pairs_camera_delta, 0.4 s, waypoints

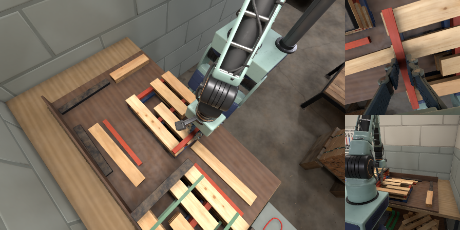R 80 65 641, -8 41 91, -67 -69 25, 17. Base. Camera 1535, 8 -42 -91

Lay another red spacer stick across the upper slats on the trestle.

position x=+0 y=+2 z=+6 rotation rx=-0.1 ry=+0.0 rz=+0.0 grip=+14 | base forward=+0 left=+0 turn_left=+0.0
